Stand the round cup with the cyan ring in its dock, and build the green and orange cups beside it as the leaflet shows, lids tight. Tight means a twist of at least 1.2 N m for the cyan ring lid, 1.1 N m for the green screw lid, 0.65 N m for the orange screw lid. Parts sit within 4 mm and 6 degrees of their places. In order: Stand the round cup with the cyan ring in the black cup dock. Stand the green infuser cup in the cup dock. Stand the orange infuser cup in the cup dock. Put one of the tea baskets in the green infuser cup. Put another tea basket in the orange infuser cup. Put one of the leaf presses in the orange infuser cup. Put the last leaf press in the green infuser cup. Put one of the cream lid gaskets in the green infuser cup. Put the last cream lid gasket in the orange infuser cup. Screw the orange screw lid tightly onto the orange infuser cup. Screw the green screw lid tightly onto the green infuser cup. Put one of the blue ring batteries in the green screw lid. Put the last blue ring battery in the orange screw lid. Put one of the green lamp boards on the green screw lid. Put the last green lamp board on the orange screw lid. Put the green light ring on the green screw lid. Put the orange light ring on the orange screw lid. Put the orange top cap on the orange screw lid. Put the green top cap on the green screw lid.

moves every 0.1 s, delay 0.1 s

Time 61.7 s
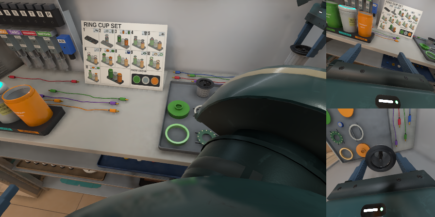C545 R625557376501600496517504599083e603523308 L403590277499516599600501501105e393557150 E452546

hold
hold
hold
hold
B504503500
B511508500
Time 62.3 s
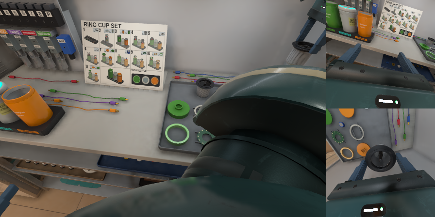C545 R625555376501600496517503599083e602519308 L403589277499516599600501501105e393556150 E452546

B519513500
B527518500
B534523500
B541528500
B545531500
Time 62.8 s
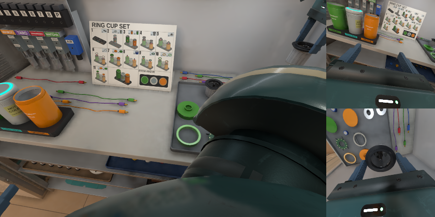C545 R625555376500600496517503599083e599519308 L403589277499516599600501501105e390556150 E452546

B550534500
B553537500
B555538500
B555538500
B554537500
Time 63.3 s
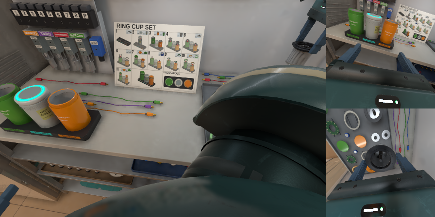C545 R625555376501600496517503599083e602519308 L403589277499516599600501501105e393556150 E452546

B553536500
B550534500
B546532500
B541528500
B535524500
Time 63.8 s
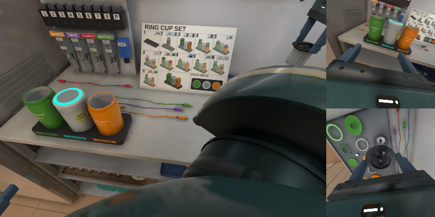C545 R625555376501600496517503599083e603519308 L403590277499516599600500501105e393556150 E452546

B528519500
B520514500
B512509500
hold
hold
